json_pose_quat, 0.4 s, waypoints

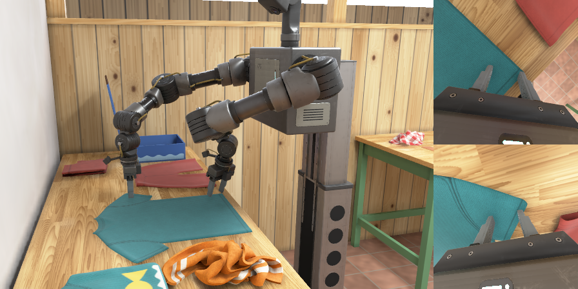R 597 -242 25, 0 0 -100, -1 -100 0, 50. L 269 -159 27, 15 -27 -95, -87 -49 0, 55. Base. Camera 675 1298 590, -26 -93 -24, -96 27 0
{"right": {"position": [0.597, -0.242, 0.025], "rotation": [0.000, -1.000, 0.006, 0.001], "gripper": 0.050}, "left": {"position": [0.269, -0.159, 0.027], "rotation": [0.078, 0.853, -0.497, 0.135], "gripper": 0.055}, "base": [0.000, 0.000, 0.000]}

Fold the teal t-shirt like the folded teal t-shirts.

{"right": {"position": [0.598, -0.241, 0.022]}, "left": {"position": [0.270, -0.159, 0.023], "rotation": [0.078, 0.853, -0.498, 0.134], "gripper": 0.049}}
